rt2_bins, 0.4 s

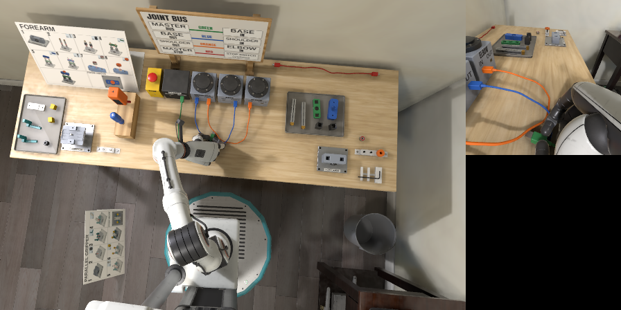R 537 32 805, 48 -8 -87, -29 -95 -8, 0, tips 25 51 154, 25 82 157, 9 62 93, -14 58 83, -30 58 75. Base. Camera 273 -74 2205, 14 1 -99, 5 -100 0

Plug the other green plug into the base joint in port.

0 129 125 164 127 118 157 255 128 128 128 128 128 128 128 129 126 127 130 127 127 129 126 128 128 128
